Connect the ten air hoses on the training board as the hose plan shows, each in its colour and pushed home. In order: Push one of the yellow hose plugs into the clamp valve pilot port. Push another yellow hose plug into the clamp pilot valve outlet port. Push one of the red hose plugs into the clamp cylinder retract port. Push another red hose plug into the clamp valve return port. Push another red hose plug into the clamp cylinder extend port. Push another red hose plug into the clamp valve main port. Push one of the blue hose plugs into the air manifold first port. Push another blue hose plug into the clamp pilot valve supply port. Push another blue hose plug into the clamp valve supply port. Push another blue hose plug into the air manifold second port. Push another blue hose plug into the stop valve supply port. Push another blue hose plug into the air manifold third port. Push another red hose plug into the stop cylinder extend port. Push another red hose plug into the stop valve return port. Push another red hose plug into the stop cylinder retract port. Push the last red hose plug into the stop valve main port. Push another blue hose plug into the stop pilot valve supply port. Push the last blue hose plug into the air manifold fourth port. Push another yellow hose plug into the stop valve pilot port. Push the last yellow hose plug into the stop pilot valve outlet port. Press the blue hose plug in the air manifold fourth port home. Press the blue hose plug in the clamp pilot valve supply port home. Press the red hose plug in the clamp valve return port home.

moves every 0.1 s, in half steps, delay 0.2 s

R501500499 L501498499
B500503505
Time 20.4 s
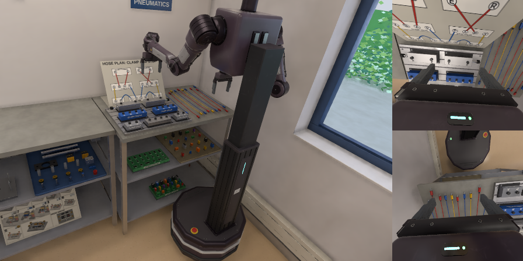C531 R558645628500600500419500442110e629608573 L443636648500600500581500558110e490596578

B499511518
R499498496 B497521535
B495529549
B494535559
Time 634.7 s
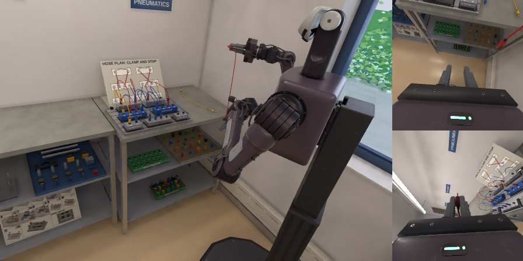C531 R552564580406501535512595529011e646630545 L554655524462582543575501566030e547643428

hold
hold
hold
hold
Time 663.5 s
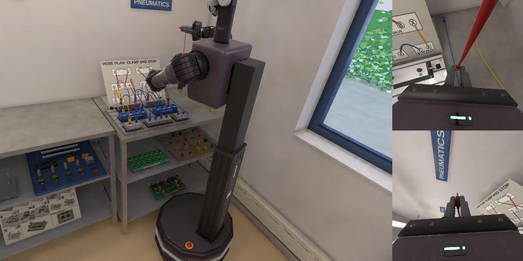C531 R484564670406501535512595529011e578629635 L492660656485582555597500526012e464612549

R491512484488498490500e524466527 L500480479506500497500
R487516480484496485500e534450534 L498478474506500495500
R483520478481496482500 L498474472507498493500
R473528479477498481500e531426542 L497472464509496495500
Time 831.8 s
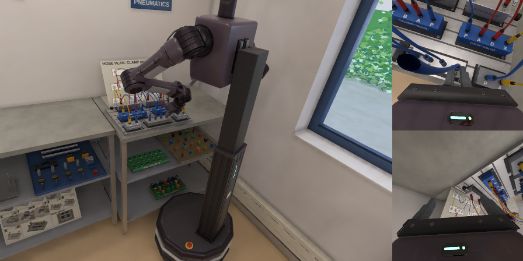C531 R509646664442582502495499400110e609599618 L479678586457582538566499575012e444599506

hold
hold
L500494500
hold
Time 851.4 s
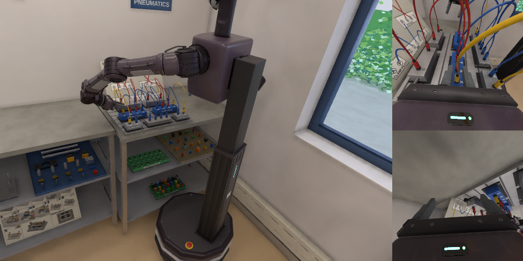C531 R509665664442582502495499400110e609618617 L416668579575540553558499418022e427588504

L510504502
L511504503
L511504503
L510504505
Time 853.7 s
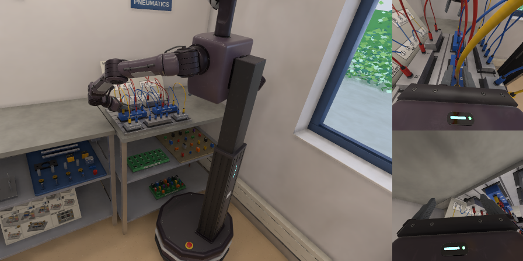C531 R509665664442582502495499400110e609618617 L423672584575540553558499418022e427590504

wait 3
L503500497
hold
L503502497
L503504497
L503506497
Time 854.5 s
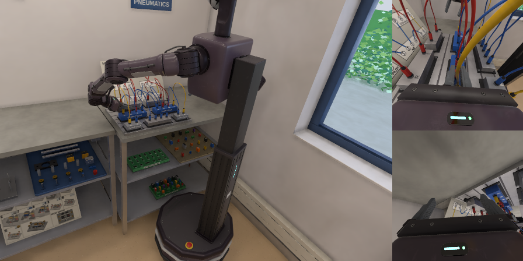C531 R509665663442582502495499400110e609618617 L423672584575540553558499418012e427590504

L503508497
L503510497
L503512497
hold
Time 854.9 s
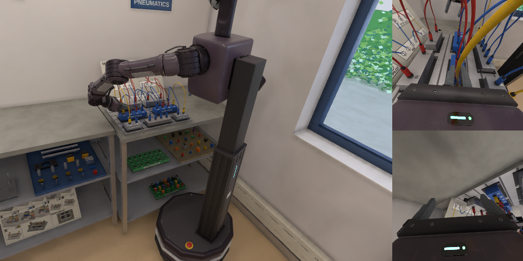C531 R509665663442582502495499400110e609618617 L423672584575540553558500418012e428591505

L503512497
L503514497
hold
L503516497
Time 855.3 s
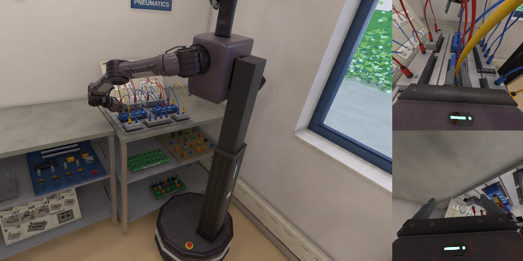C531 R509665663442582502495499400110e609618617 L423672584575539553558500418012e428591505

L503518497
L503520497
L503522497
hold
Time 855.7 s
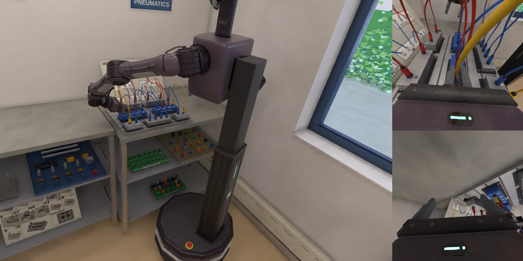C531 R509665663442582502495499400110e609618618 L423672584575539553558500418012e428592506

hold
L501520499
hold
hold
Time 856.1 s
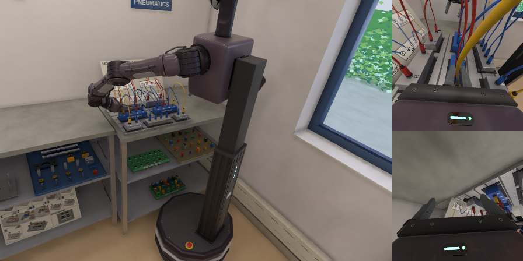C531 R509665663442582502495499400110e609618618 L423673584576538553558500418012e428592506

L503510497
L506502497497498506515
L507500499498500504512
L506500497499500501500
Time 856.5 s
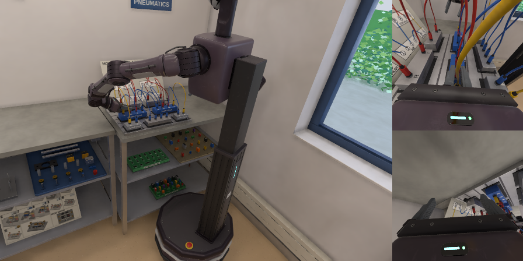C531 R509665664442582502495499400110e609618618 L423673584575539553558499418012e428592506

hold
hold
hold
hold
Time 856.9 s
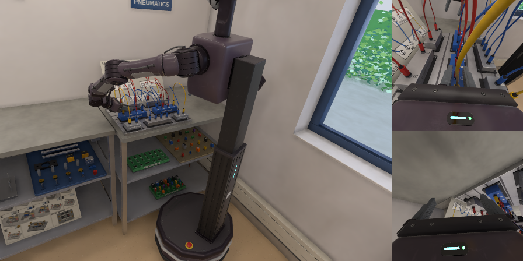C531 R509665664442582502495499400110e609618617 L424673584575540553558499419024e428591504

L493494493
L485490487
L477482481500500503500
L473478476
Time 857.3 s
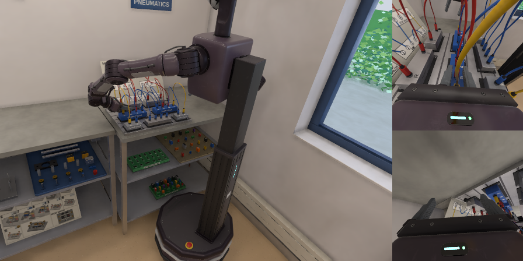C531 R509665664442582502495499400110e609618617 L423672584575541553558499419024e427591504

L469476475500500503500
L467476473
L462472470499496501500
L460472469499494501500
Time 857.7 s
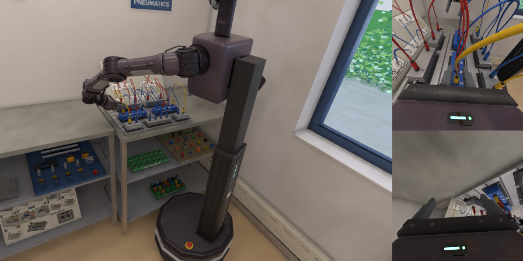C531 R509665663442582502495499400110e609618617 L416668579574542553558500419024e426587502

L460474469500494500500
L463478466500492500500
L469484469500486500500
L476488471500482500540
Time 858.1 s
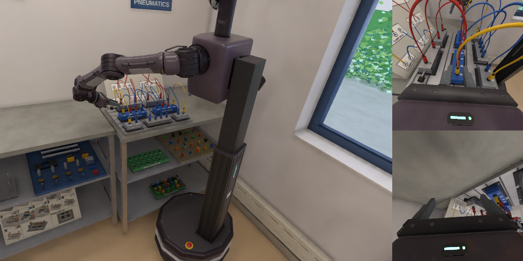C531 R509665663442582502495499400110e609618617 L407662573571543556562500421024e425584499

L483490467501478499540
L487488463501476499540
L492490459500476500540
L495492459501476501540
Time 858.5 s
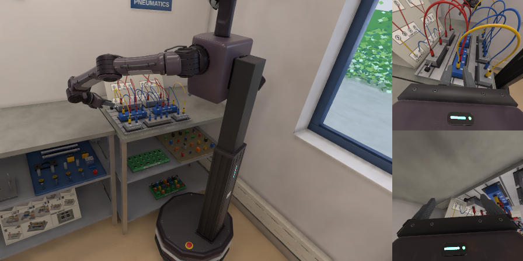C531 R509665664442582502495499400110e609618617 L402660566562542566573500432029e425582489

L496494460501476501540
L494496464500478500540
L497498473500480500540
L498498480500482500528
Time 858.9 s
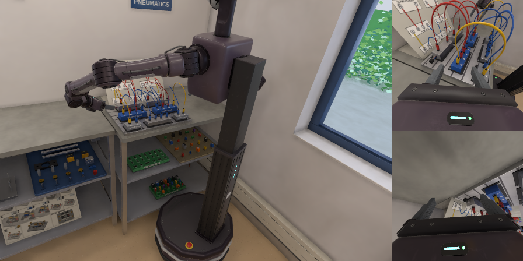C531 R509665663442582502495499400110e609618617 L400658557549543576584500446075e428582471

hold
hold
hold
hold
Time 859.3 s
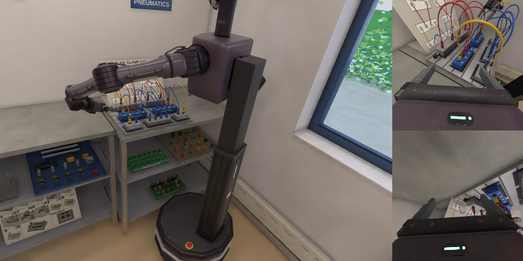C531 R509665663442582502495499400110e609618617 L399658554541543581589500455110e432582462

hold
hold
hold
hold
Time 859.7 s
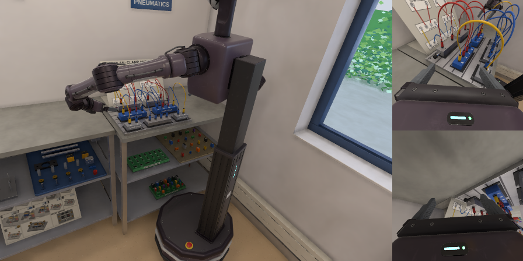C531 R509665663442582502495499400110e609618617 L399658554541543581589500455110e432582462

hold
hold
hold
hold
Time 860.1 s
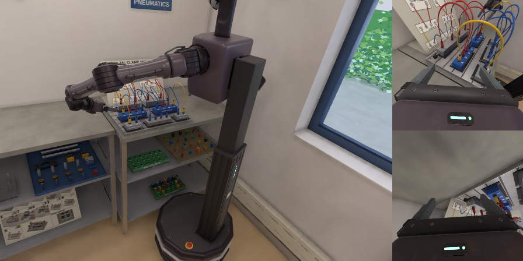C531 R509665663442582502495499400110e609618617 L399658554541543581589500455110e432582462

hold
hold
hold
hold
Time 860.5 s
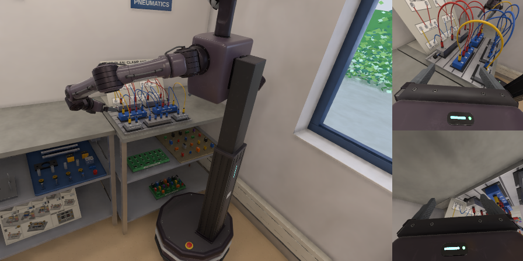C531 R509665663442582502495499400110e609618617 L399658554541543581589500455110e432582462

done
